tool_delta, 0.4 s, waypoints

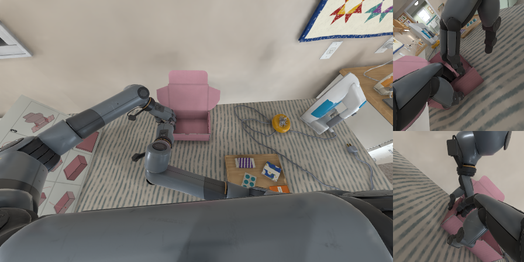R -133 574 316, 5 96 28, -6 -28 96, 63, tips 17 8 124, 28 91 124, 6 85 125, -16 85 121. L -150 613 403, 0 100 1, -100 0 9, 4, tips 17 -39 122, 25 -59 124, 6 -59 123, -14 -59 119. Base. Head -5 59. Camera 1553, 0 86 52, 100 0 0

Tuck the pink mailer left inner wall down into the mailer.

R481504476508498499478t500512500i499485501m500488500r501489500 L499497506501501500496t504483494i499513495m500503499r500500501 B500500500 E504495
